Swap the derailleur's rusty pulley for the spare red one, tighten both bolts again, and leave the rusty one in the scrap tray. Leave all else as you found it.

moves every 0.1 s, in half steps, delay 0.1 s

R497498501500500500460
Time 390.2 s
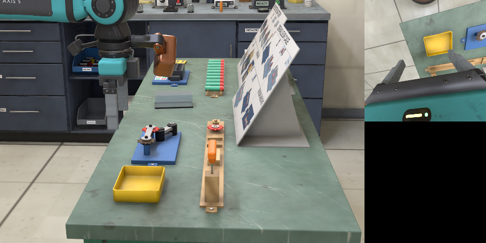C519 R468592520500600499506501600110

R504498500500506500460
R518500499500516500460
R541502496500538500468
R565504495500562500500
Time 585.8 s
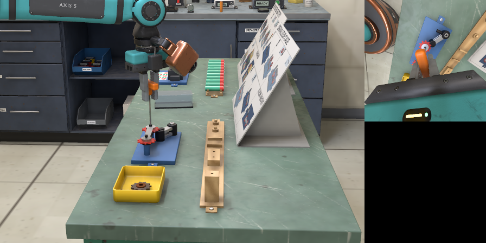C519 R478606599500600500594500535016

R496500498500630500500
R496500498500632500500
R496498498500622500500
R498496499500572500500
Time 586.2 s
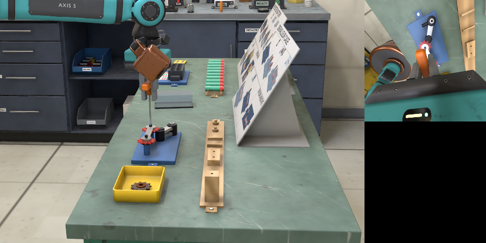C519 R478606599500600500589500455016

R498492499500514500500
R500488500499472502500
R500484500500454500500
R498488499501424498500
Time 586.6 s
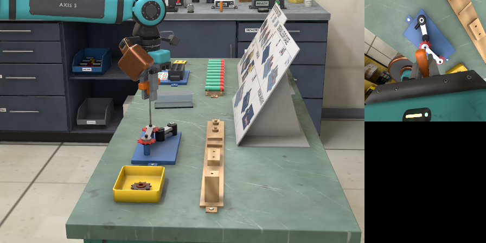C519 R478605599499600500584501446016

R497492497501396498500
R497496497500374500500
R499498497500370500500
R500498500500368500500
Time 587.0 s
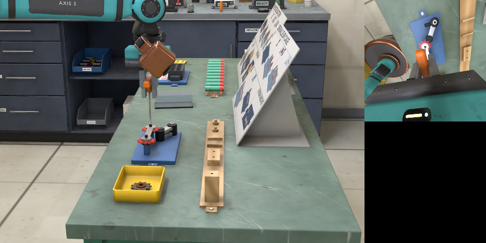C519 R478604599499600500600501508016

R500498500501368498500
R500498500501368498500
R500498500500368500500
R497498501500368500500
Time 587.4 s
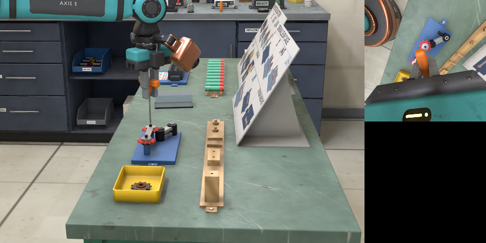C519 R479605599500600499561501579016

R497498501500368500500
R497496501500368500500
R497496501500370500500
R497496501502370501500
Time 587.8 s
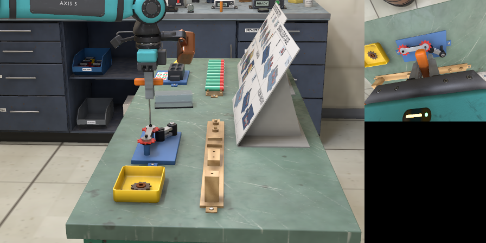C519 R479604600500600499482501598016

R496496498502368501500
R496496498502368501500
R496496498500368500500
R496498500499368502500
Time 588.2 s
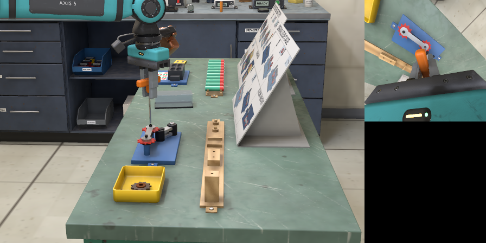C519 R478604600501600500416501553016

R496496498499368502500
R496496498499368502500
R497496497500368500500
R495496496500368500500
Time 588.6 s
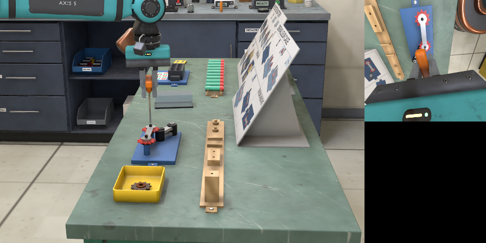C519 R477604600501600500404501473016

R497496497500368500500
R497498497498368499500
R496498498498374499500
R496502498498402499500
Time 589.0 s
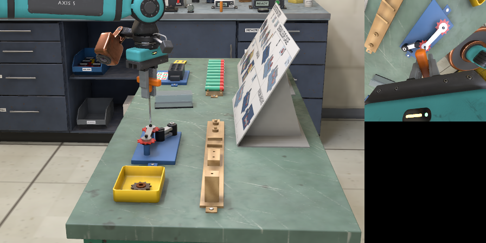C519 R477604599501600501455501411016

R496504498500436500500
R499510497500470500500
R499510497500488500500
hold
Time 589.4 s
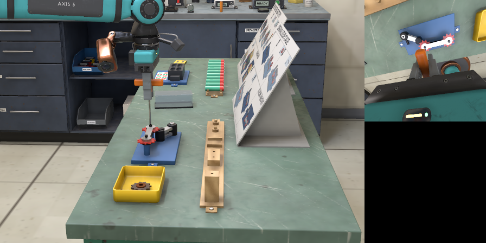C519 R477606599500600501492501400016

R496502498
hold
hold
R496500498499546502500
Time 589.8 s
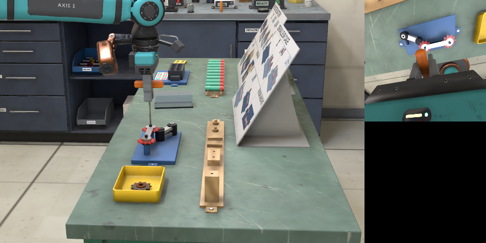C519 R477606599501600501493501400016

R498500499499592502500
R498500499499626502500
R498500499500632500500
R498500499500632500500
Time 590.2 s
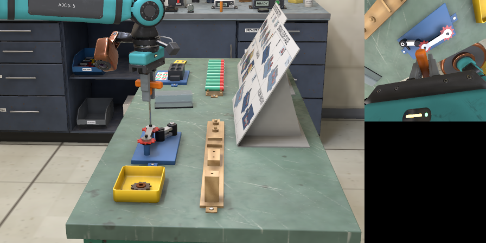C519 R477606600501600500442500419016

R498500499500632500500
R501498498500632500500
R501498498500634500500
R501498498500634500500
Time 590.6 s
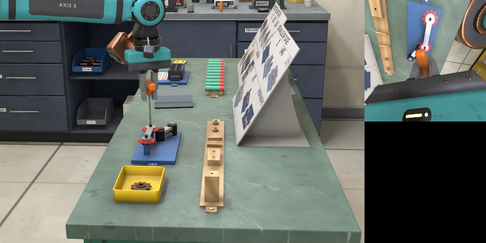C519 R477606600500600500401500487016

R499498497500632500500
R500498496499632497500
R498498495499632497500
R498498495498632499500
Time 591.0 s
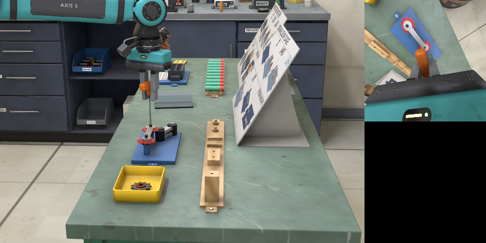C519 R478606600500600500424500565016

R500498496500632500500
R500498496500632500500
R498498495498634499500
R498498495498632499500
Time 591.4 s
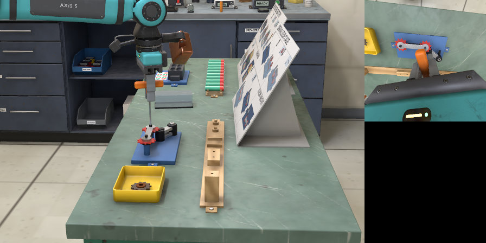C519 R479606600500600500497500600016

R498498495498632499500
R498498495497630501500
R497498497497630501500
R497498497497630501500
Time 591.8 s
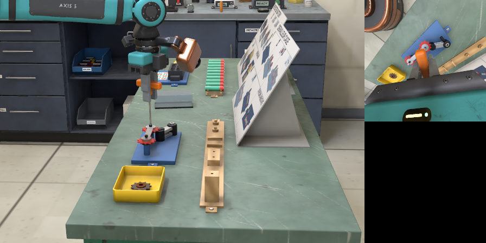C519 R479606599500600501572500570016

R494498498498632499500
R494498498498632499500
R496498498498630499500
R496498498499630502500
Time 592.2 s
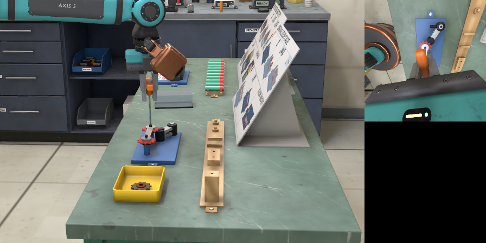C519 R478606599501600501600499494016

R496498498499620502500
R497496497499572502500
R497492497499514502500
R499488497499472502500
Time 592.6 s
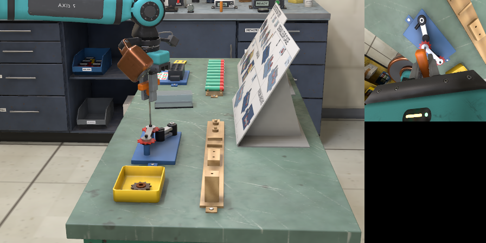C519 R477606599500600501578500437016

R499484497498454499500
R499488497498424499500
R499494497500396500500
R501498498500374500500
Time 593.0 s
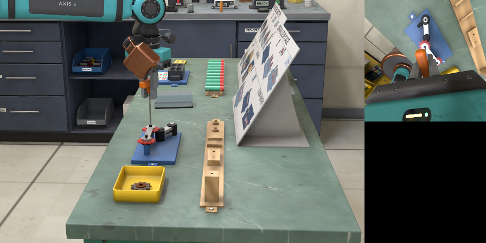C519 R478605598500600500595500468016

R501498498500370500500
R500496500501368498500
R500496500501368498500
R499496502501368498500
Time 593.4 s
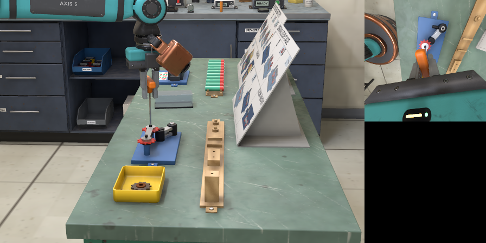C519 R479605599499600499588501547016

R499496502500368500500
R499496502500368500500
R498496499500368500500
R498496499500368500500
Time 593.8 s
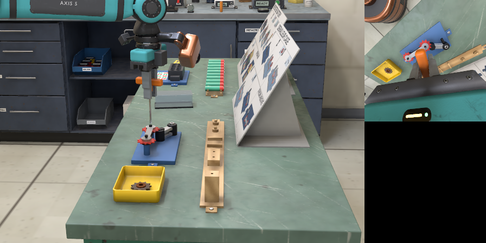C519 R479604599500600499524501597016

R496496498500370500500
R496496500502370501500
R496496500501368503500
R496498500499368502500
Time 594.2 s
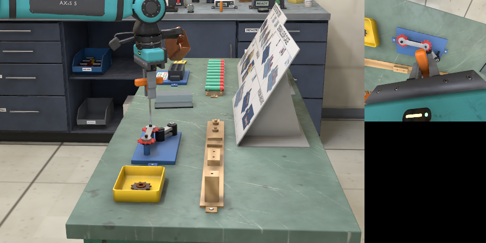C519 R478604600501600499445501583016

R497498501500368500500
R496498498500368500500
R496496498500368500500
R494498498499368502500
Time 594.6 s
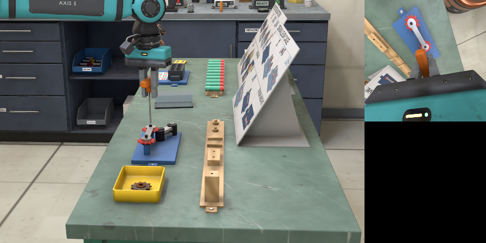C519 R478604600501600500401501515016

R494498498499368502500
R495500496499368502500
R497498497500368500500
R498498499500368500500
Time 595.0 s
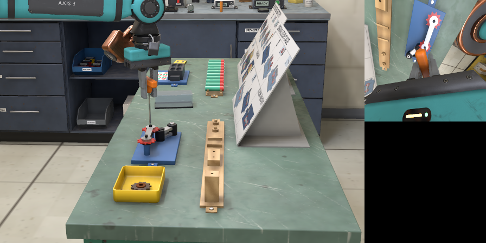C519 R477605600501600500423501437016

R498498499498374499500
R498500499498402499500
R498504499498436499500
R498506499500470500500
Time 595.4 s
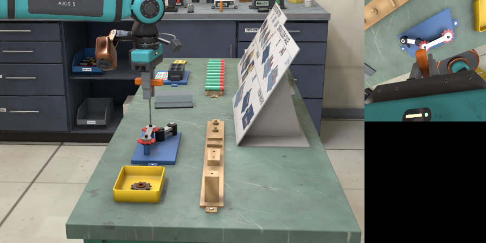C519 R477605599501600500484500401016

R498508499500488500500
hold
hold
hold
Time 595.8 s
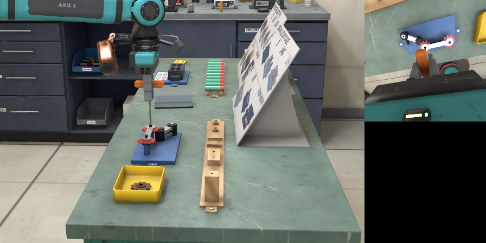C519 R477606599500600501493501400016

R498498499500542500500
R497498501500586500500
R497498501500616500500
R498498499500620500500
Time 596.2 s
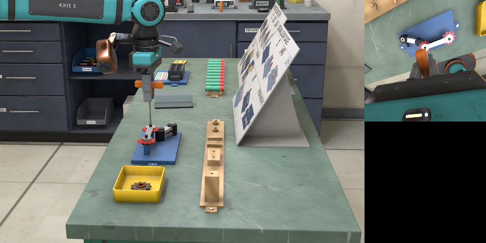C519 R477606600501600500461500408016

R498498499502622501500
R499498497502622501500
R499498497500622500500
R499498497500622500500
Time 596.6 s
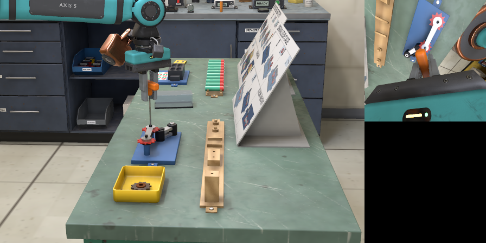C519 R477606600500600500408500461016

R499498497500622500500
R499498497500622500500
R500498496500622500500
R500498496498622499500
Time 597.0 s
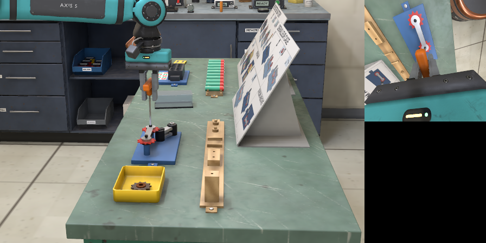C519 R478606600500600500407500536016

R500500496498622499500
R500500496498622499500
R498500495498622499500
R498500495498622499500
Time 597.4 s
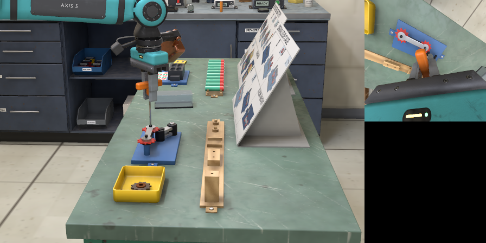C519 R479606600500600500458500591016

R498500495498622499500
R498498495498622499500
R500498496498624499500
R500498496498624499500
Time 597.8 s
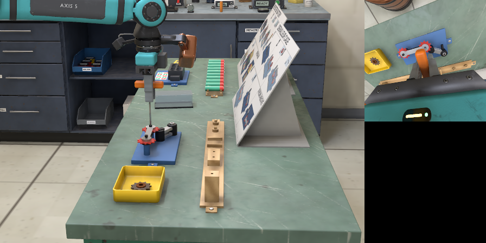C519 R479606599500600500533500595016

R497498497498624499500
R497498497498624499500
R497498497498626499500
R497500497498618499500
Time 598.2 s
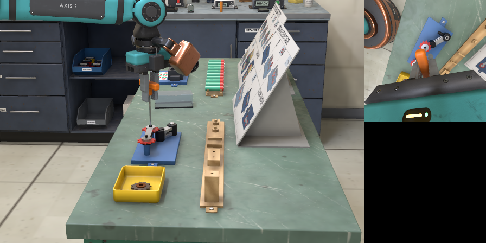C519 R478606599500600500589500546016

R497500497498584499500
hold
hold
R499500497500506500500
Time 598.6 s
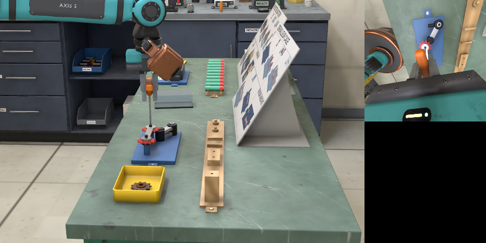C519 R478606599500600500600500503016

hold
R499500497500502500500
R499498497500488500500
R499496497500474500500
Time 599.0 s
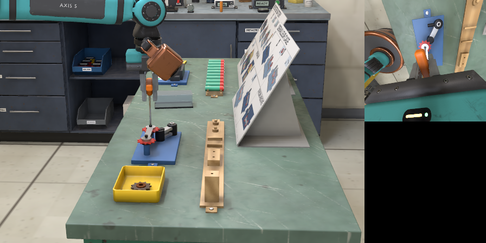C519 R478606599499600499600501504016

R499490497500460500500
R499482497501452498500
R500476496501440498500
R499476493501426498500
